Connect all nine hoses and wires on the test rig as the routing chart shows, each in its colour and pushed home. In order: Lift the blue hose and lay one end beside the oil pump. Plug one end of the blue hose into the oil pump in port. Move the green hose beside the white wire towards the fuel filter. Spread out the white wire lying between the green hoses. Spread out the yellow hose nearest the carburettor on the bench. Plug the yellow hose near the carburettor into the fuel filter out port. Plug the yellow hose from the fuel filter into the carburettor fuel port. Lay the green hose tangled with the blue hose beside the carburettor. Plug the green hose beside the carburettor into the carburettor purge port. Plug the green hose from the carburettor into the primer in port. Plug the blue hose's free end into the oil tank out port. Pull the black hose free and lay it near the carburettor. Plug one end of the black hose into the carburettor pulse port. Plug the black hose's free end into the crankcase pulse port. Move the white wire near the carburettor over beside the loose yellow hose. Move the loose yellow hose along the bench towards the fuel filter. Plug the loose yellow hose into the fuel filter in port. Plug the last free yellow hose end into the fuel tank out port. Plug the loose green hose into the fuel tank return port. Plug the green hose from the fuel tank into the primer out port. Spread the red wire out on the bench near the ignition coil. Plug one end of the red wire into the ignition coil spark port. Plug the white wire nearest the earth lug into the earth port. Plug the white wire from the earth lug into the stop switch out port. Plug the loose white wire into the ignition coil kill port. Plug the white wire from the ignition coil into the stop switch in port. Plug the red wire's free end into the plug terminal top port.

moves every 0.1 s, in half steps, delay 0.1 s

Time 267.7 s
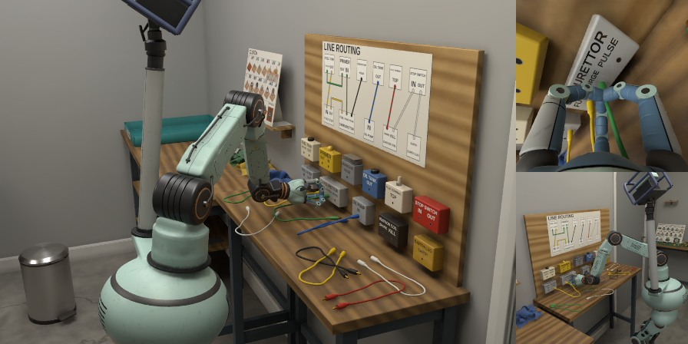C518 R553669712591524533477597492000t500497630i505505630m493504630e486577651

Ri479486479
hold
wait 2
Rt500513489i482487482m518490483
R498498500t500501496i494494492m507496492
R496486499t500486503i509503501m493505501
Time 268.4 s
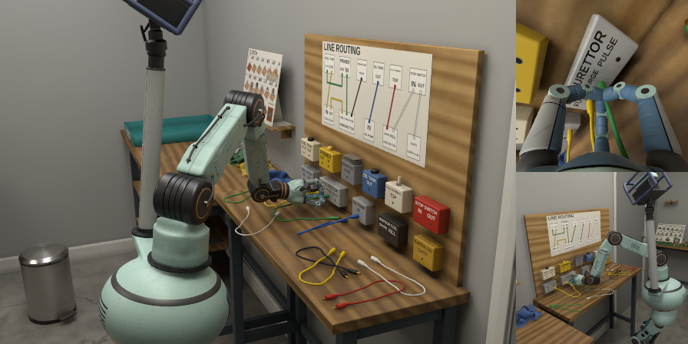C518 R553669712591524533477597492000t500496630i505505630m493504630e486577651

R490472498t500482502i515507502m487508502
R483460494499500504500t500484503i515508503m486509503
R480456491496500509500t500492500i510506502m487507502
R476462488491500520500i504502501m491505501
R470468487489500530500
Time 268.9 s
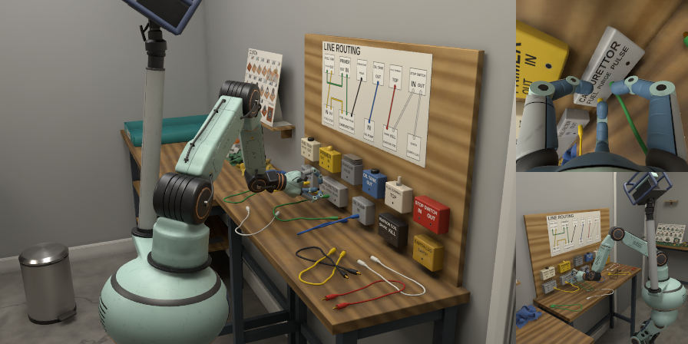C518 R549661710590529533472596489031t500477633i520512633m479513633e483570647

R466470486488500532500i499499500m501499500
R466472488488500532500m504497500
R473476492492502527500
R481484495493500519500
R490492498495500511500
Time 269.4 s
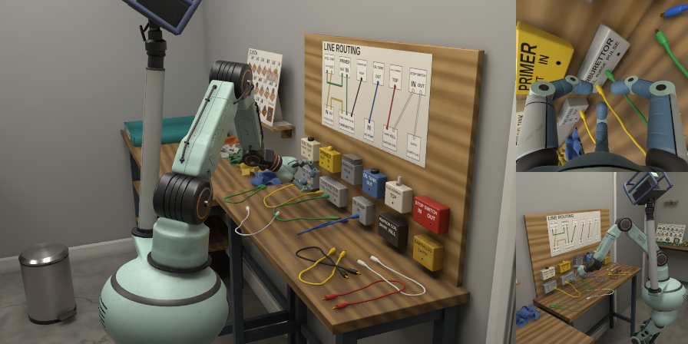C518 R541655707580553529450585482031t500477632i520511633m479512633e478554636

hold
hold
R502506492501508506500
R505514481499516512500t500503498i494497496m507496496
R510522465498528518500t500502500i498499500m502499500
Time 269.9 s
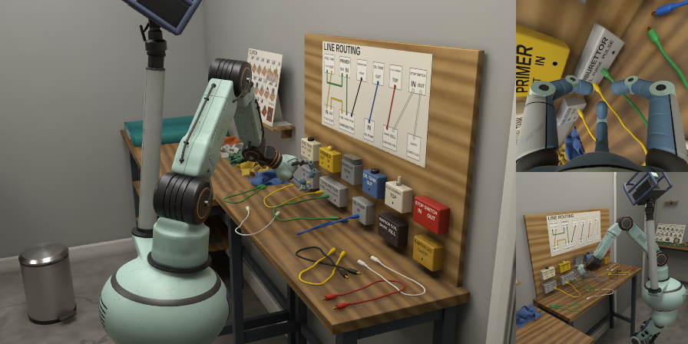C518 R540655705576560525443580482029t500477632i520511633m480511633e478552634

R515530452499538522500t500505497i491495495m509495495
R514534450496542524500t500500502i501501502m499501502
R512534451495542521500t500504498i494497497m506497497
R507526463496534516500t500498502i504502503m496502503
R503516478498524508500
